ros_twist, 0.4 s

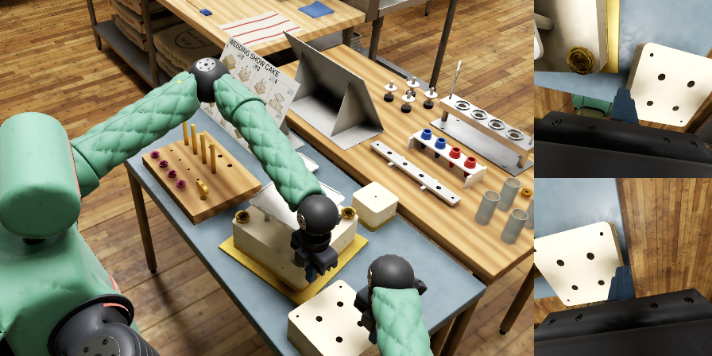R 581 -389 144, 1 0 -100, 4 -100 0, 0. L 571 -184 148, 0 0 -100, 3 -100 0, 0. Base. Camera 16 -749 1151, 45 60 -66, 81 -59 1

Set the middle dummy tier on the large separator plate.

right_twist: {linear: {x: -0.008, y: -0.019, z: -0.054}, angular: {x: 0.02, y: 0.01, z: -0.01}}
right_gripper: {position: 0.000}
left_twist: {linear: {x: 0.000, y: -0.006, z: -0.059}, angular: {x: 0.01, y: 0.01, z: 0.00}}
left_gripper: {position: 0.000}
cmd_vel: {linear: {x: 0.000, y: 0.000}, angular: {z: 0.000}}
